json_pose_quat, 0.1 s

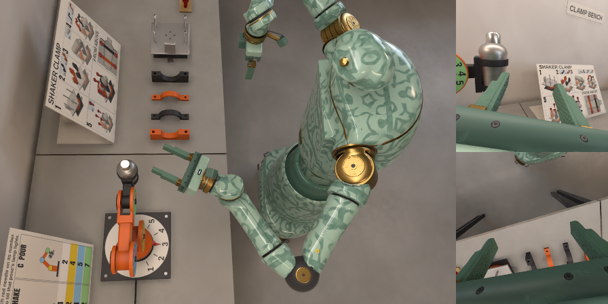R 381 -156 240, 0 0 -100, 0 100 0, 110. L 626 225 282, 93 -33 18, -30 -94 -14, 67. Base. Camera 541 641 1310, -8 -40 -91, -99 -2 10
{"right": {"position": [0.381, -0.156, 0.240], "rotation": [0.001, 0.000, -1.000, 0.000], "gripper": 0.110}, "left": {"position": [0.626, 0.225, 0.282], "rotation": [0.075, 0.623, -0.153, 0.763], "gripper": 0.067}, "base": [0.000, 0.000, 0.000]}

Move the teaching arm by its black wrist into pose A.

{"left": {"position": [0.640, 0.253, 0.267], "rotation": [0.018, 0.676, -0.043, 0.735]}}
